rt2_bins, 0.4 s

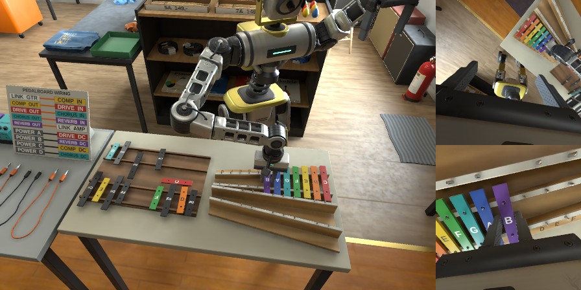R 405 -161 50, 0 0 -100, -47 -88 0, 25. L 385 122 537, 0 0 -100, 0 -100 0, 110. Base. Camera 944 -542 852, -67 24 -70, 34 94 0

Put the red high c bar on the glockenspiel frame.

0 121 112 148 128 128 124 196 128 128 128 128 128 128 0 128 128 128
